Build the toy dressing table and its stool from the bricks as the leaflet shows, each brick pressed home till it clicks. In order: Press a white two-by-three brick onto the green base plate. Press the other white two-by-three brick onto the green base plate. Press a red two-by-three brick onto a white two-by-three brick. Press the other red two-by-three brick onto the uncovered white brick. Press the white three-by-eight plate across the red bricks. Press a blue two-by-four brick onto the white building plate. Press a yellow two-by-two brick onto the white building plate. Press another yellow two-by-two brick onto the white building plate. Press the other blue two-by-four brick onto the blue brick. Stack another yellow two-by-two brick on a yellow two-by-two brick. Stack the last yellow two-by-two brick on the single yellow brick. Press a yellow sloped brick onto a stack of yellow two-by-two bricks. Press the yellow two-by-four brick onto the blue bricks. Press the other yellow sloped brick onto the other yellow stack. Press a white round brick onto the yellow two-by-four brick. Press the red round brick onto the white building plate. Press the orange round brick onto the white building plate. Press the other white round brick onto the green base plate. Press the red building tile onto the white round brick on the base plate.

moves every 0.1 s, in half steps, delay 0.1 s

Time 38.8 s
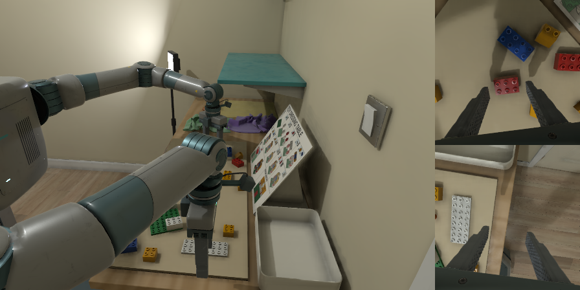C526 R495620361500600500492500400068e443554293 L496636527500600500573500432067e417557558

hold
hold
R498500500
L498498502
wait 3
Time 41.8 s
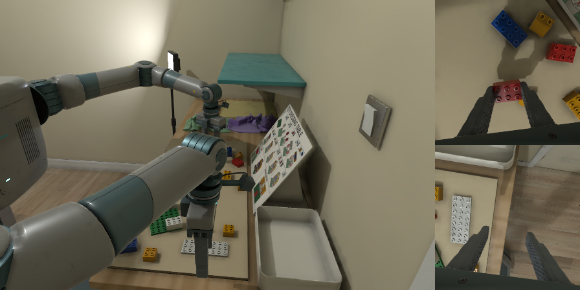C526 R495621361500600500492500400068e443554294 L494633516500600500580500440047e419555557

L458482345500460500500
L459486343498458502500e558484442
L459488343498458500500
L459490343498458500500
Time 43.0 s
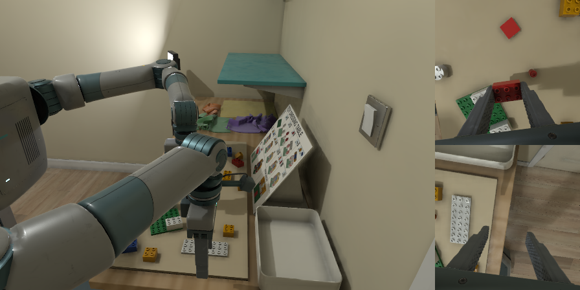C526 R495621361500600500492500400068e443554294 L476629439499600501600501507047e449549519

L464516369498464500500
L473518399498472500500
L481518431498480498500e517506432
L489512463e509506465
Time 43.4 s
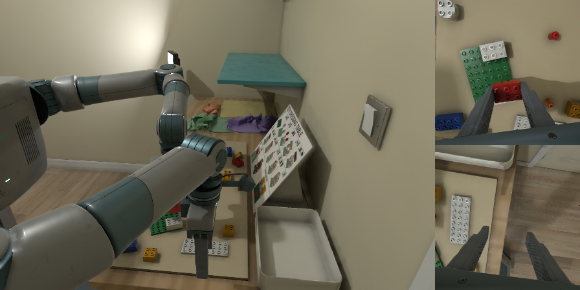C526 R495621361500600500492500400068e443554294 L470633416499600500596501528047e457551497

Le503500482
hold
hold
hold
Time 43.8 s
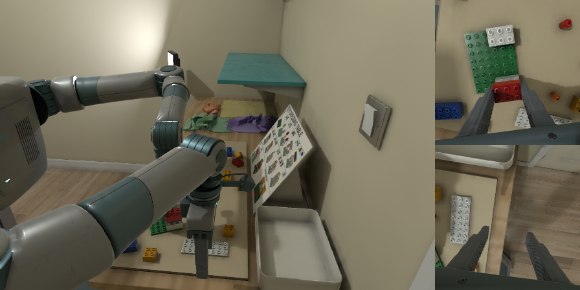C526 R495621361500600500492500400068e443554294 L469634412500600500595500531047e457550495

hold
hold
hold
L497498504
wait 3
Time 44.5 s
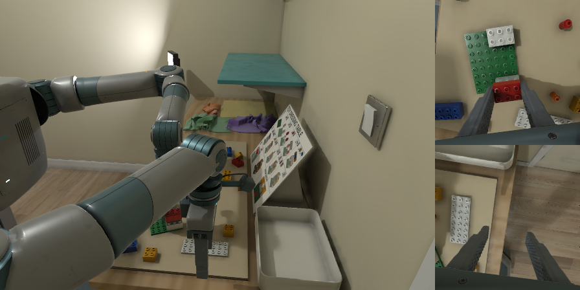C526 R495621361500600500492500400068e443554294 L469634412500600500595500531047e457550495

L500506502
L502512502
L502516502
L500516502
L498516502500500500500
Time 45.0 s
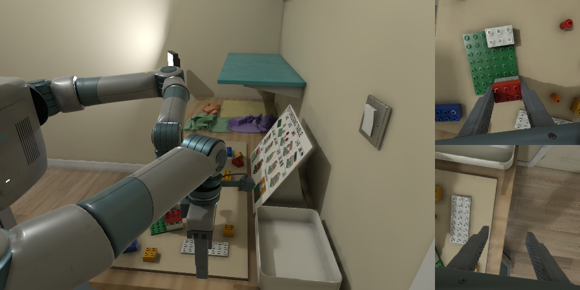C526 R495621361500600500492500400068e443554294 L469636413500600500595500531047e457552495

L498518502
L498522502
L498528502
L498526502
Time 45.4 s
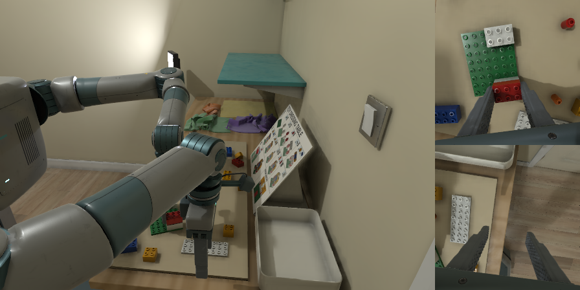C526 R495621361500600500492500400068e443554294 L469637413500600500595500531047e457552495

hold
hold
L498512502
L498500502
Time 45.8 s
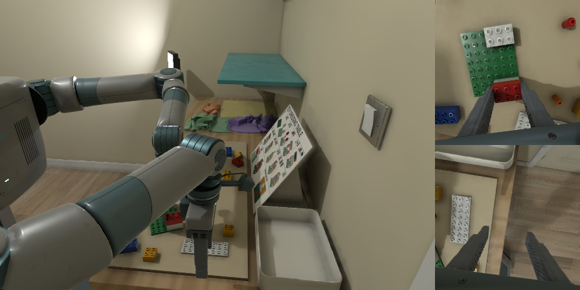C526 R495621361500600500492500400068e443555294 L469637413500600500595500531047e457553495

L498498502
L498498502500500500515
L498498502500500500513
R498496502
